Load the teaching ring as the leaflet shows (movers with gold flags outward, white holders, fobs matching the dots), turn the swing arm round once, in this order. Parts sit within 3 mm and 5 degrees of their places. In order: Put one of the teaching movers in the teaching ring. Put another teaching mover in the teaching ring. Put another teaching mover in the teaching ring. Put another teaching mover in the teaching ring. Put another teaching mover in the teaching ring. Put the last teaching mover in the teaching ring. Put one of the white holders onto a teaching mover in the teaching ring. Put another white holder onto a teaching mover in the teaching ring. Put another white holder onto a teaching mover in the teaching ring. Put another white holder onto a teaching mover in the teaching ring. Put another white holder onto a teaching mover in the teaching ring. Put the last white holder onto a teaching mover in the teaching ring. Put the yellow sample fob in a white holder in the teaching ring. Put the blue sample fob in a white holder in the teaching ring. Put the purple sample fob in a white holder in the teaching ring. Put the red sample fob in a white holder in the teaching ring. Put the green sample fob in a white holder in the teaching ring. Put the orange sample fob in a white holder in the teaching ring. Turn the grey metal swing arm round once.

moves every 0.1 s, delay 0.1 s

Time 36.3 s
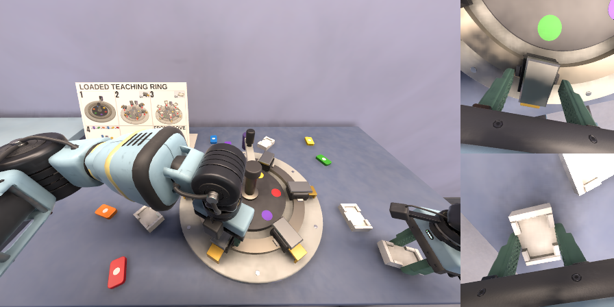C541 R600606278500600500531500595047e646546218 L495596286500600500588500453062e418547294 E500541

R458477506500513500500 L468483509500477500500
R452479506500515500500 L459495512500470500500
R450482507499515500500e485472553 L455499513500467500500
R449484508499516500500e481468555 L454500513500466500500
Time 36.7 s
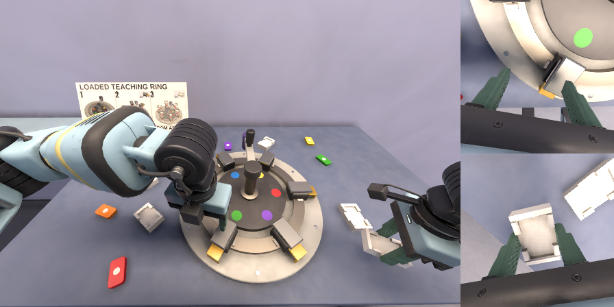C541 R584598281500600500547499588047e644541233 L483590289501600500598499482072e406545290 E500541

R449485508500517500500e473471555 L454501513500466501500
R447489507500517501500e468475553 L455503513500466501500
R447492507500517501500e464477550 L455506513500467500500
R448495508500517501500e458480547 L455507513500467500500
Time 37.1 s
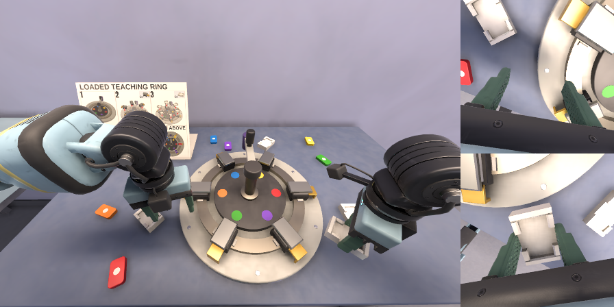C541 R558591284501600500570500572047e628526263 L461591296500600500592500540072e383545277 E500541

R451499507500515500500 L459509512500470500500
R457501506500513500500 L465510510500474500500
R467503505500511501500 L474510508500480501500
R478504503500508501500 L482508505500487501500
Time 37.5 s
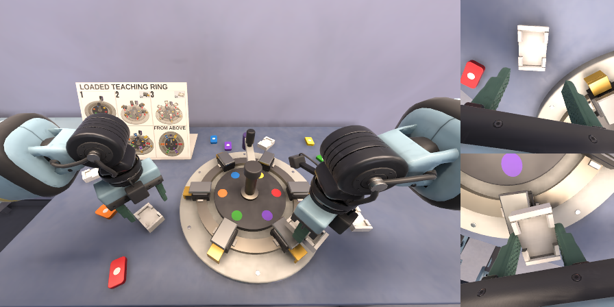C541 R540591287501600500582499557047e614522276 L445595300501600500569499572072e375547268 E500541

R489503502 L491504503500493500500
L497501501
hold
hold
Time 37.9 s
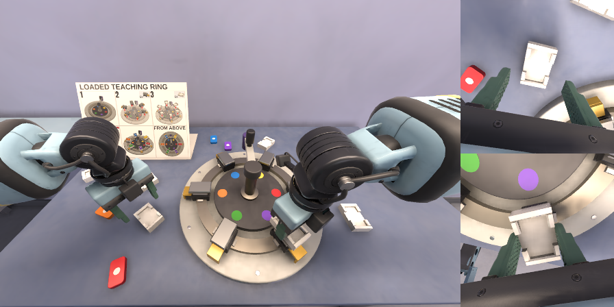C541 R533592288500600500586500551047e609521280 L440597302500600500559500581072e372548265 E500541

hold
R501503500501501500500 L501517500e500503500
R501506500 L501532501
R501509500e499501501 L500532501500501501500
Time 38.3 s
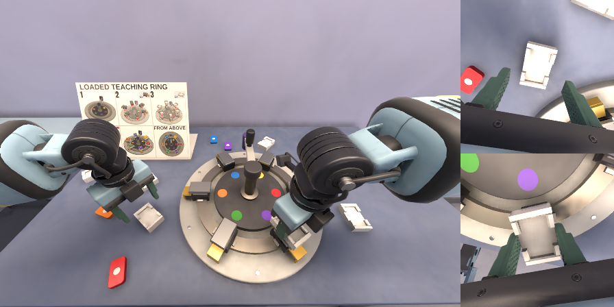C541 R534593288500600501586500550047e609522280 L440602302500600500559500581072e372550265 E500541

R500510500 L500524500
R499508500 L500516500
R500505500500500500515 L500510500500500500466
R500502500 L500504500
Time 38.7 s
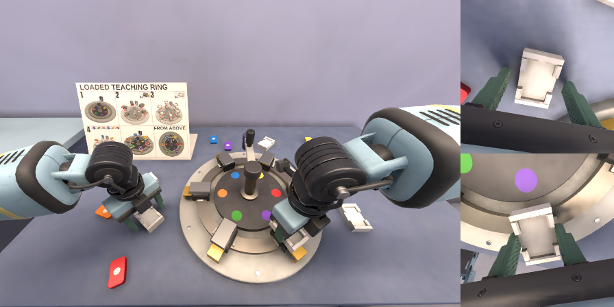C541 R533596288500600501586500550048e608523281 L440611302500600500560501580072e373553265 E500541

L500501500
hold
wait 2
R501499500 L500499500
R502491500 L503491499500502500500
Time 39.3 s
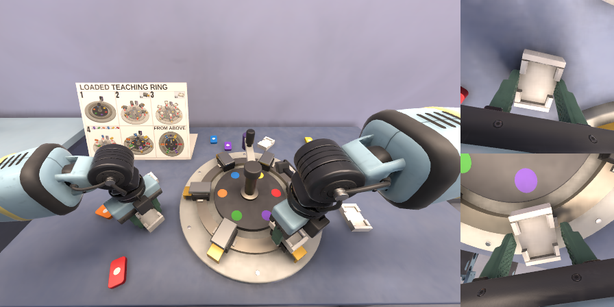C541 R534597288500600501586500550062e608523281 L441612302500600500560500580047e373553265 E500541

R506482502500502500500 L508483498500505500500
R519481505500505500500 L517479495500512500500
R534485510500509500510 L527479492500520500500
R545491512500512500500e536505468 L535479490500526500500
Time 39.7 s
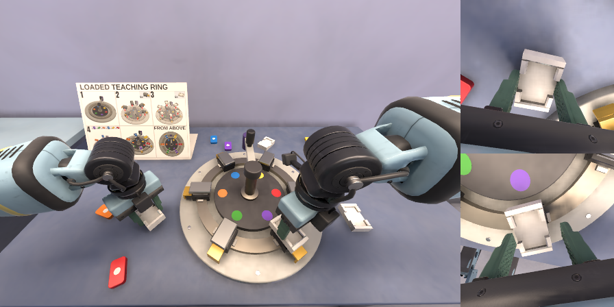C541 R538591289500600501588500547062e613521277 L444606301500600500567500574047e375551268 E500541

R551495514500513500500e536507464 L539480489500529500500
R552499514500513500500e532510464 L541483488500530500500
R552503515500513499500 L541485488499530500500
R552507515500514499500 L541487488499530500500e535491524
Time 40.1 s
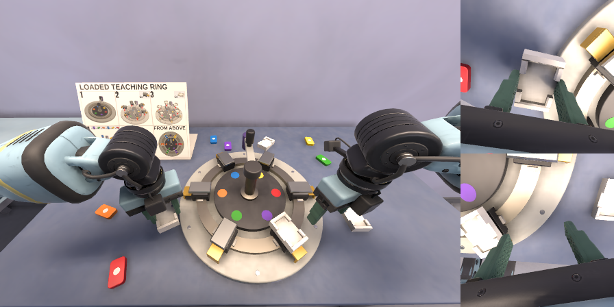C541 R559588295499600501596500529072e628524262 L461597296500600500592500540047e386548279 E500541

R551510514500514500500 L542488488500531500500
R547512513500512500500 L543491488500531500500
R541513511500510499500 L542494488500531499500
R530513509500508499500 L539497489500529499500
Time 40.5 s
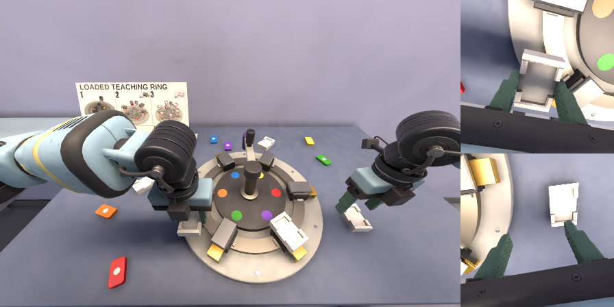C541 R581592301499600500600501510072e638532249 L479592291499600500600501493047e402545289 E500541

R520510506500505500500 L534499490500526500500
R510506503500502500500 L526502492500519500500
L518503495500513500500
L509502497500507499500
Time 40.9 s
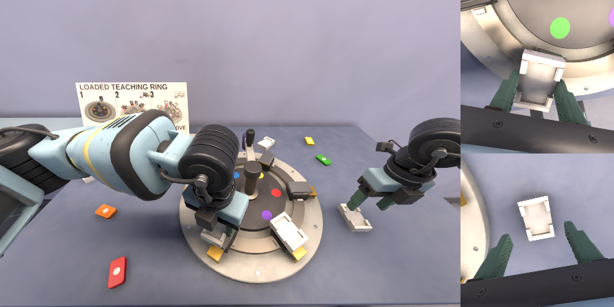C541 R591597304500600500600500501072e640535245 L495592286499600500589501454047e419545295 E500541

hold
hold
hold
R500516500500501500500 L500504500
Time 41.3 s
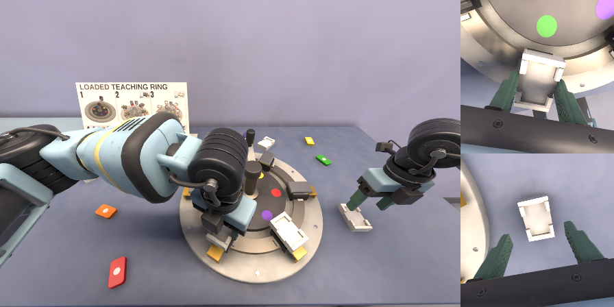C541 R591596304500600500600500502072e640535245 L496592286500600500587500451047e420545295 E500541

R501531500 L499507500500501500500
R501532500e499504503 L499509500
R500523500e499501503 L500509501
R499515500e500503502 L500508500
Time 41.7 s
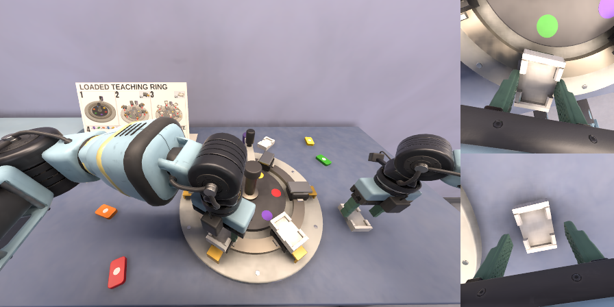C541 R591608304500600500600500501072e640537246 L496595286500600500587500450047e419548294 E500541

R500510500500500500466 L500505500500500500515
R500505500 L500502500
hold
hold
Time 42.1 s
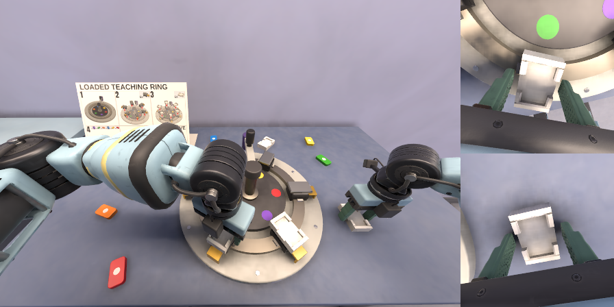C541 R591611304500600500600500501049e639538247 L496597286500600500587500450062e419548294 E500541

hold
hold
R500498500 L500499500
R498491501500503500500 L499490500
R494483503500507500500 L497480501
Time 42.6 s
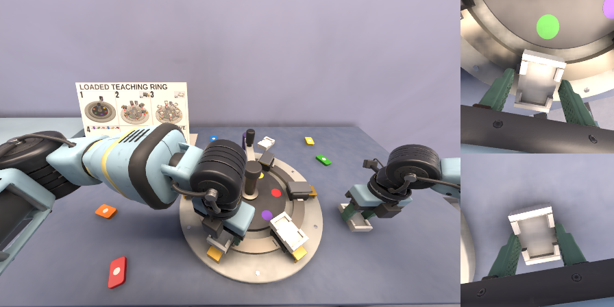C541 R591611304500600500600500500047e640538247 L496597286500600500587500450062e419547294 E500541

R487480506500515500500 L485477507500501500500
R481481508500522500500 L472480514500502500510e470485492
R475480510500527500500 L459488520500503500500e458491487
R473478512500531500500 L451496524500504500500
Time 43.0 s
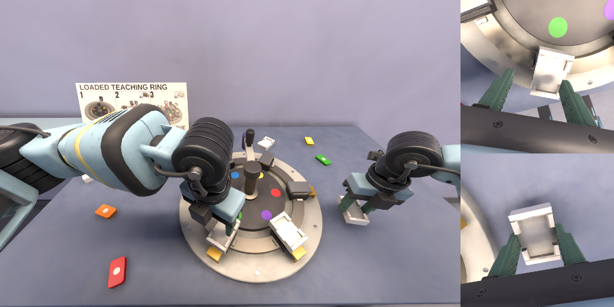C541 R584603307500600500597500474047e636534253 L488588290500600501586500448072e408543291 E500541

R473479512499532500500e484485523 L448501525500504500500
R473478512499532500500e482483523 L448500525500504500500
R472484512500532500500e481484522 L448499525500504501500
R472490513500533500500 L448498525500504501500
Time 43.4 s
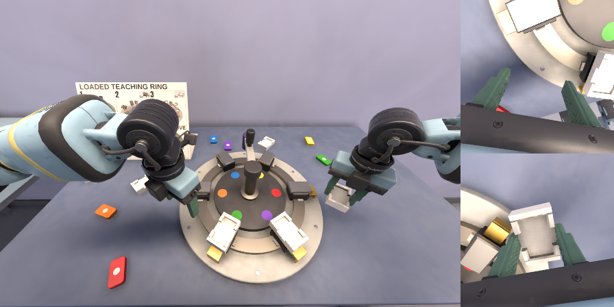C541 R572593312500600500573500432047e629527262 L465587301501600500582500443072e388544281 E500541

R472495512500534500500 L448498525500504500500
R471499512500534500500 L448499525500504500500
R473501512500532500500 L448500525500504501500
R476501510500528500500 L449501525500504501500
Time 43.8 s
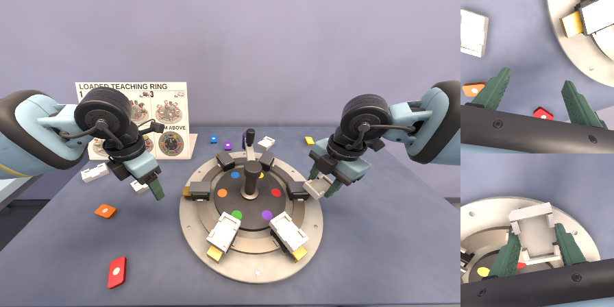C541 R561591316500600500536500407047e621524270 L445586310501600500579499439072e378545272 E500541

R482501508500521500500 L449503525500504500500e484499482
R488501506500515500500e489495508 L448504525500504500500e487498484
R494501503500508501500 L449504525501504500500
R498500501 L449505525501504500500
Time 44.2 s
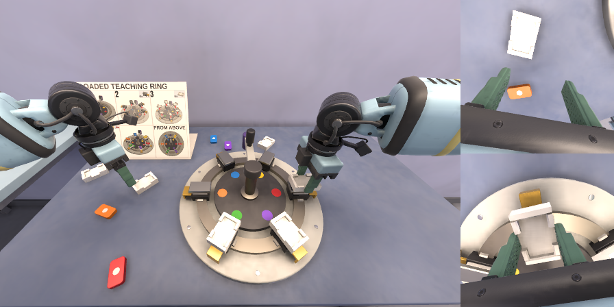C541 R553591320500600500503500400047e614522276 L422587321500600499575499434072e371545264 E500541

L449506525500504501500
L449507525500504501500
L449509525501504501500
R500500500500500499500 L450509524501504500500
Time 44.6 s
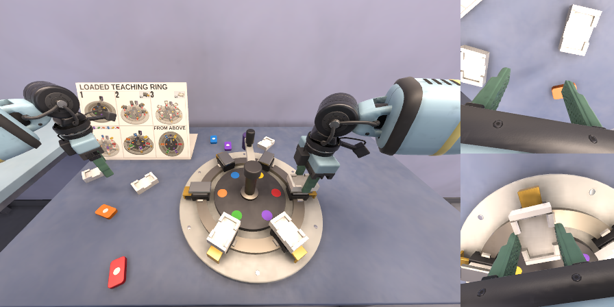C541 R552592320500600500501500400047e614522276 L396591334500600499570499429072e370546262 E500541

L454510523500504500500
L460510521500503501500
L470509516501503501500
L480507511
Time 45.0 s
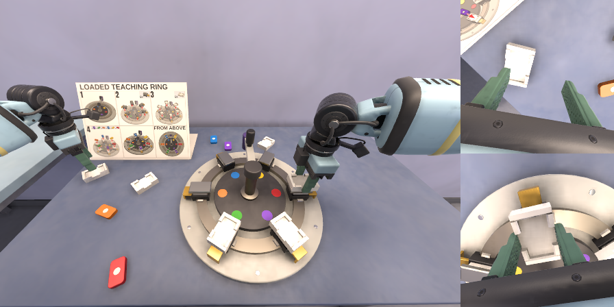C541 R552592320500600500501500400047e614522276 L377595343500600499567499425072e373547267 E500541

L490504506
hold
hold
hold
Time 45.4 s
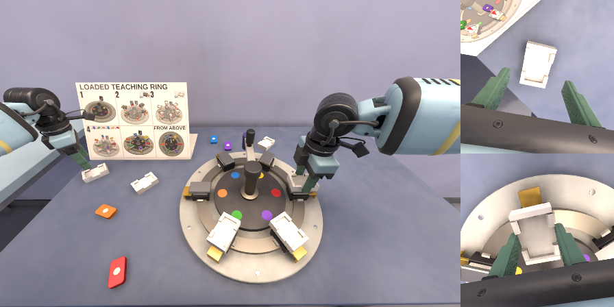C541 R552592320500600500501500400047e614522276 L373597345500600500566500425072e374547268 E500541

hold
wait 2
L500500501
hold
hold
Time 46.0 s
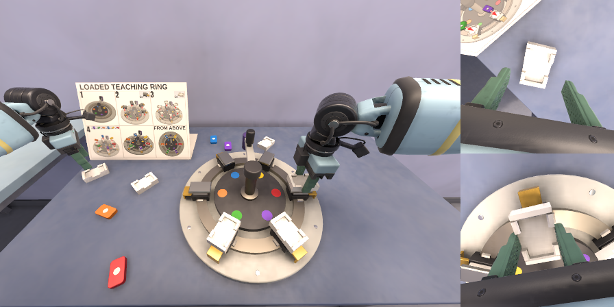C541 R552592320500600500501500400047e614522276 L373597345500600500566500425072e374547268 E500541

hold
R500503500500501501500 L500516499
R500506501501501502500 L499532499
R500509501 L499533499
R499510500 L500524500
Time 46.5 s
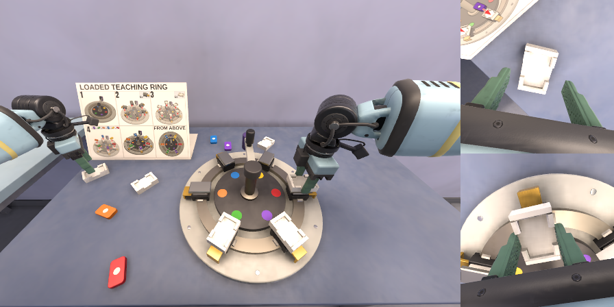C541 R552593321499600501500501400047e614524276 L372605345500600500566500425072e374551267 E500541

R499508499 L500516500
R500505500500500500515 L500510500500500500466
L500504500
L500502500
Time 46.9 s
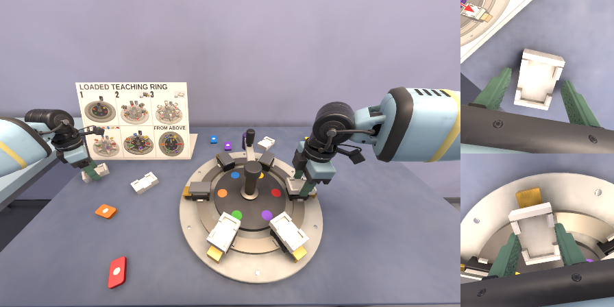C541 R552596321499600501500501400058e614525277 L373612345500600500566500425055e374553268 E500541

hold
R500498500 L500499500
R500491501500499500500 L503492498500501500500e497493498
R499484504500497500500 L509483494500502500500
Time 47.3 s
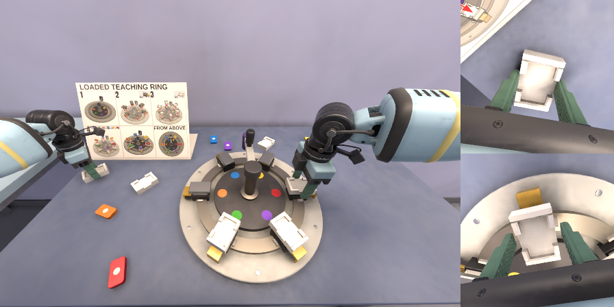C541 R552596321499600501500501400062e614524276 L373611345500600500566500424047e374552267 E500541

R497482513500491500500 L520479487500504500500
R494485525500483500510 L531481480500506500500
R492491535500477499500 L539483475499508500500
R491496540500473499500 L544483472499509499500
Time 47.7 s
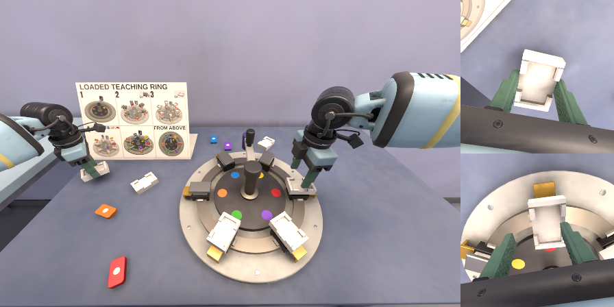C541 R550589329499600500519501402072e608523281 L383603338499600501560501420047e369549261 E500541

R491500541500472500500 L545484471499509499500
R491502541500472500500e468506519 L546485470499509500500
R492506538501474499500 L547486470500509500500
R493508534501477499500 L546487470500509499500
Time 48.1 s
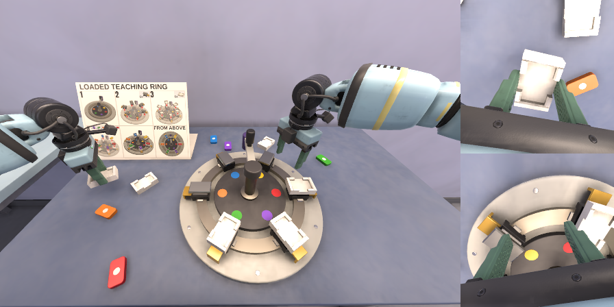C541 R547588344499600499553500415072e598526287 L400597327499600500550500413047e367548258 E500541

R495508526501483500500 L546488470499509499500
R497507518501489500500 L547489471499509500500e505494508
R499505509501494500500 L548490471499509500500
L549491470499509499500
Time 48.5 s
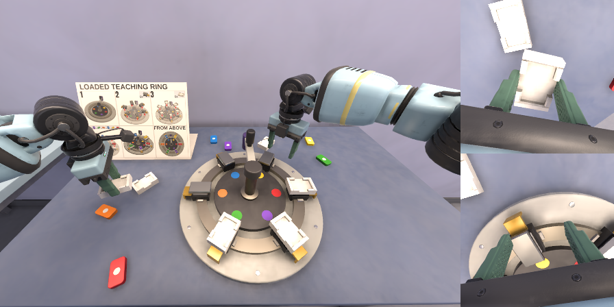C541 R544592356500600499575499434072e587531293 L423591312499600500536501407047e368546260 E500541

L548493469500509499500
L547494469500509500500
L547495470499509500500e522495525
L548496470499509500500
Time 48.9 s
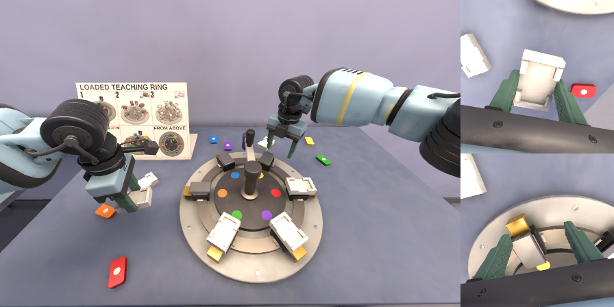C541 R544592356500600500575500434072e587531293 L441589301500600501524501403047e373546267 E500541

L548497470500509500500
L547499470500510499500
L543501473499509499500
L538502476499507500500e536498524
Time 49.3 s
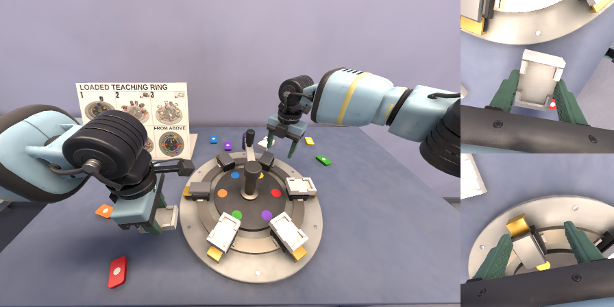C541 R544592356500600500575500434072e587531293 L465587286500600500508500400047e391544282 E500541

L530503481500506500500e529498518
L520503487500504499500e521498510
L510502493e510498504
Le503501501
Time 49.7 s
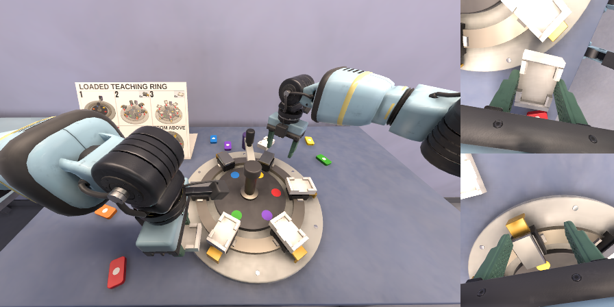C541 R544592356500600500575500434072e587531293 L476588279500600500501500400047e400543288 E500541

hold
hold
B501500500
B509500500
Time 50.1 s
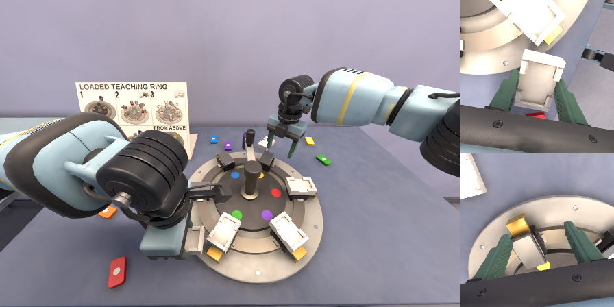C541 R544592356500600500575500434072e587531293 L476588278500600500501500400047e400544288 E500541

L500500501 B523499500
B538499500
B549499500
B555499500
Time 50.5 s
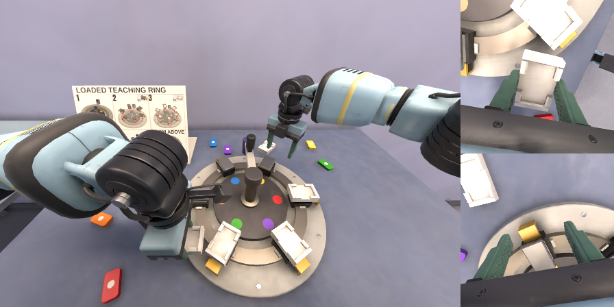C541 R544592357500600500575500434072e587531294 L476588279500600500501500400047e400544289 E500541

B555499500
B549499500
B539499500
B526499500
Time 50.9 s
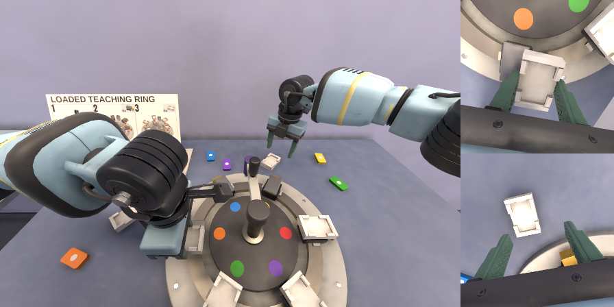C542 R544592356500600500575500434072e587530294 L476589278500600499501499400047e400543289 E500541

B511500500
hold
hold
hold
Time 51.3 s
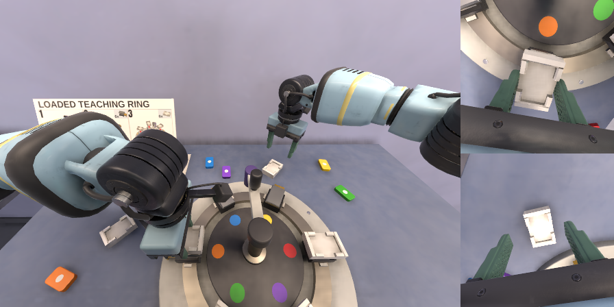C542 R544592356500600500575500434072e587531292 L476588278500600499501499400047e400544287 E500541

hold
hold
hold
hold
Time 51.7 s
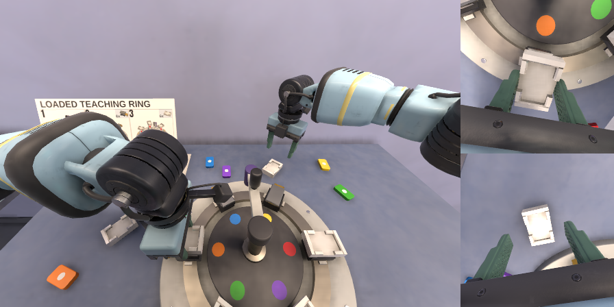C541 R544592356500600500575500434072e587531292 L476588278500600500501500400047e400544288 E500541

R499510500 L500504501
R499521500 L500509502500500499500
R499529500 L500511501
R500530500 L500512500
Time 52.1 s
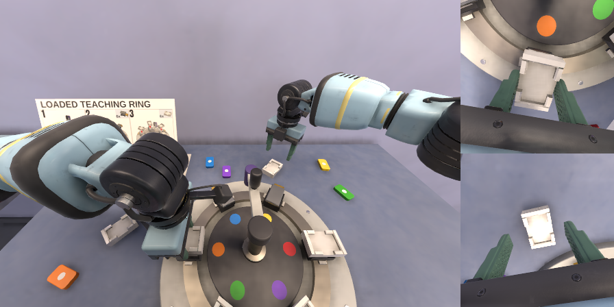C541 R544597356500600500575500434072e587533293 L476590279501600500501500400047e400545288 E500541

R500528500 L500512500
R500522500 L500511500
R500516500 L500508500
R500510500500500500466 L500505500500500500515
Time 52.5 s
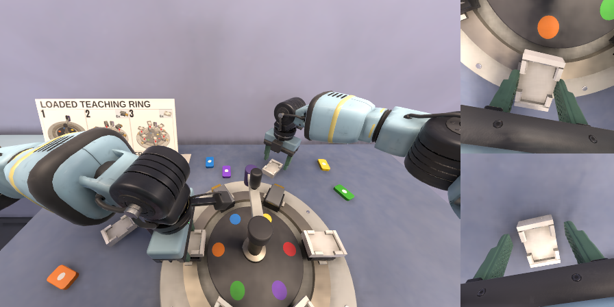C541 R544609356500600500575500434072e586540294 L476596279501600500501500400047e399549287 E500541

R500505500 L500502500
hold
hold
hold
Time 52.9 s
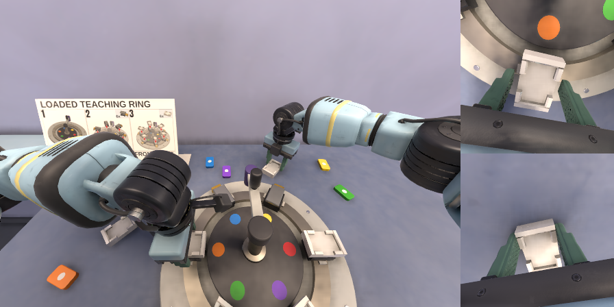C541 R544611356500600500575500434048e586540294 L476597279501600500501500400062e399549287 E500541

hold
R500498499 L499498500
R499491497 L498489501500499500500
R498483494500499500500 L493481502500497500500
R497476485500498500500 L478482508500490500500
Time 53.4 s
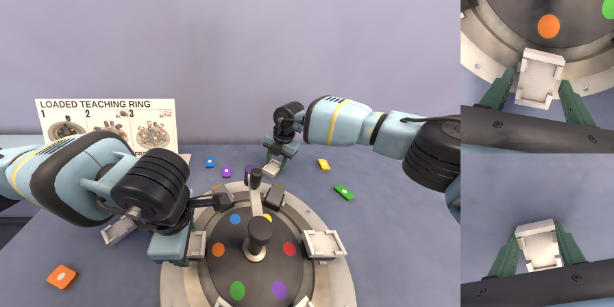C541 R543608355500600500575500434047e587538293 L476593279501600500502500400062e398547286 E500541

R495472475500496500500 L463487514500482500510
R493468469500495500500 L451493518500476500500
R492468465499495500500 L445498520500474501500e453497462
R491476460499494500500e517480488 L444504521500473501500e457499459
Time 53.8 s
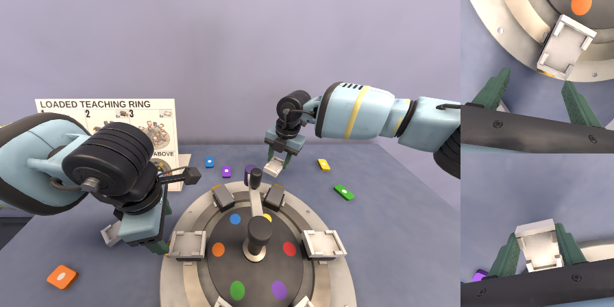C541 R541598346500600501579500438047e594531290 L461589285501600500526500403072e384545278 E500541

R490487455499493500500e516484488 L446508521500474501500e464503460
R490495456499493500500 L450513519500476501500e470505463
R491500460499494500500 L456515517500479501500
R493501470500495500500 L467513513500484500500
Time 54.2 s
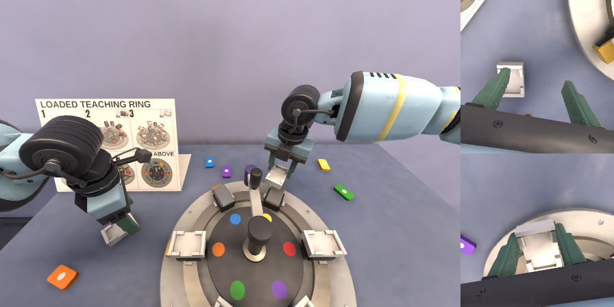C541 R537591326500600500585500447047e602524285 L435593294500600500564500423072e366547257 E500541

R495502479500496500500 L478510509500489500500
R498502489 L489506504
hold
R500500500 L500500500501500501500
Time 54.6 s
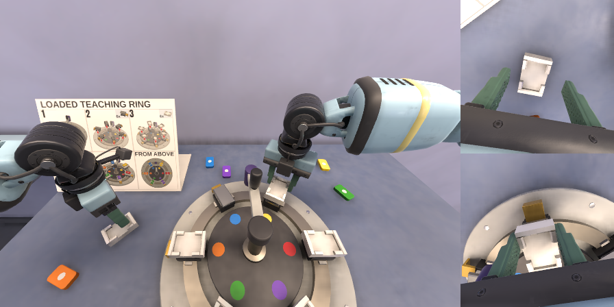C541 R535591318500600501587500451047e603524284 L427597297500600500574499433072e364548253 E500541

hold
L501500500500500500500
hold
L500500500
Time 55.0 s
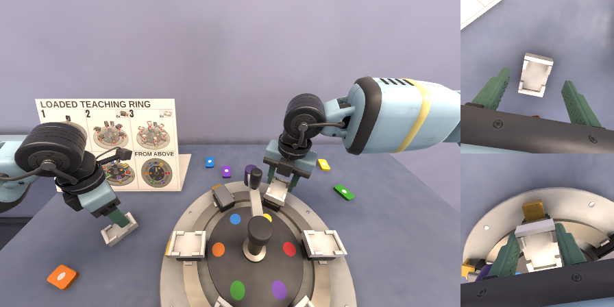C541 R535591318500600500587500451047e603524284 L427597297500600500574500433072e364548253 E500541

L500500499
R500501499
hold
hold
hold
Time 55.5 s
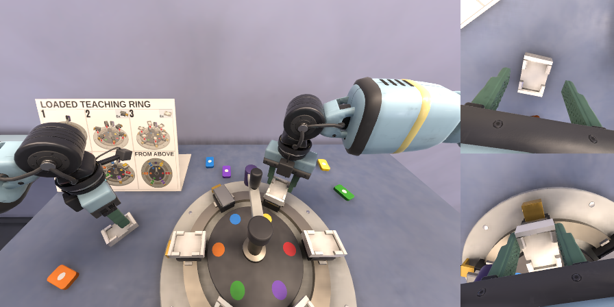C541 R535592318500600500587500451047e603524284 L427597297500600500574500433072e364548253 E500541

R499503500499500500500 L499517500
R498506501 L499532501
R499509501499500501500 L499532501
R500510500 L500523501
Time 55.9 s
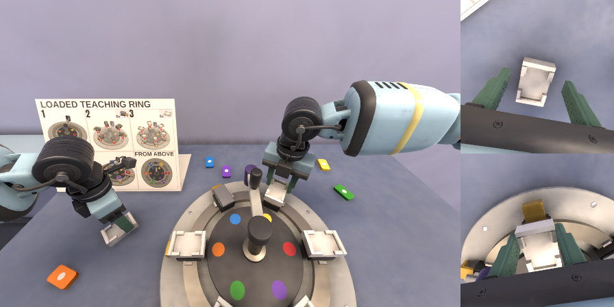C541 R535594318500600499587500451047e603525285 L427607297500600500574500433072e364551253 E500541

R500508500500501500500 L500516500
R500505500500500500515 L500510500500500500466
R500502500500500500500 L500505500
hold
